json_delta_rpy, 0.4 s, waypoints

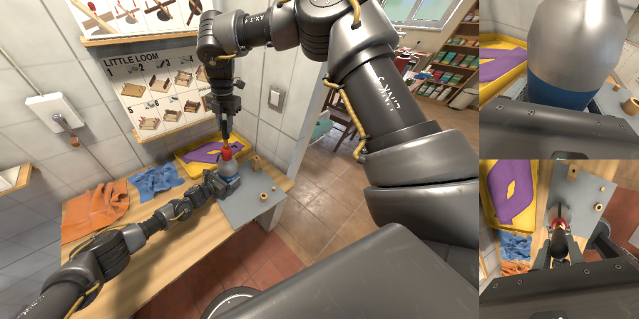R 610 -166 337, 0 0 -100, -77 -64 0, 29. L 615 -175 65, 46 -87 -17, -89 -46 0, 92. Base. Head -22 45. Camera 125 -30 668, 66 -26 -70, -37 -93 0

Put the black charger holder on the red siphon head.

{"right": {"position": {"x": 0.1, "y": 0.7, "z": -24.4}, "rotation": {"roll": -0.1, "pitch": 0.5, "yaw": 0.0}, "grip": 0.22}, "left": {"position": {"x": 0.8, "y": 0.2, "z": -1.1}, "rotation": {"roll": 0.7, "pitch": 0.2, "yaw": 0.0}, "grip": 0.73}, "head": {"pan": -0.1, "tilt": 0.0}}
